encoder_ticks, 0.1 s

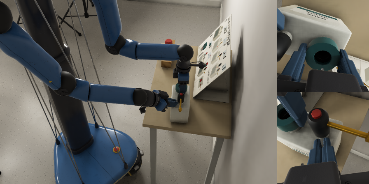R joints -53 19 55 35 -26 -44, 402 309 143, 25 76 -60, 95 -31 0, 5. L joints 33 -2 101 0 -98 -166, 367 399 160, 0 0 -100, -73 68 0, 57. Torso joints 832. Base. Camera 1025 -421 1326, -51 42 -76, 67 74 -4
1443,2262,2669,2445,1749,1551,5,2419,2021,3196,2048,928,162,57,832,0,0,2048

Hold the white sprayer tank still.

1443,2265,2658,2442,1747,1552,7,2420,2019,3192,2047,933,149,72,832,0,0,2048
